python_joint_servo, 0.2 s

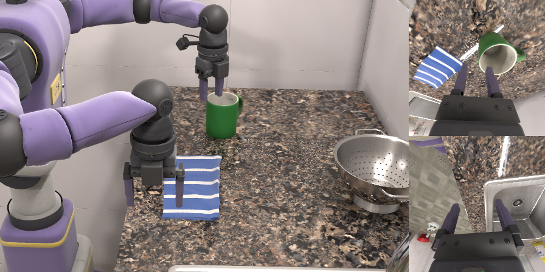R joints 103 76 -98 119 -87 90 -48, 300 -260 140, 0 0 -100, 100 1 0, 68. L joints 86 45 -80 92 84 -95 -5, 395 171 125, 0 0 -100, 78 62 1, 34. Torso joints 436. Camera 371 -963 671, 1 86 -50, 100 0 2
right.servo_j([1.797, 1.331, -1.716, 2.075, -1.527, 1.573, -0.836])
right.gripper.move(0.068)
left.servo_j([1.493, 0.783, -1.394, 1.609, 1.474, -1.657, -0.085])
left.gripper.move(0.034)
torso.move(0.436)

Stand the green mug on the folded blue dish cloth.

left.servo_j([1.484, 0.801, -1.392, 1.613, 1.470, -1.653, -0.045])
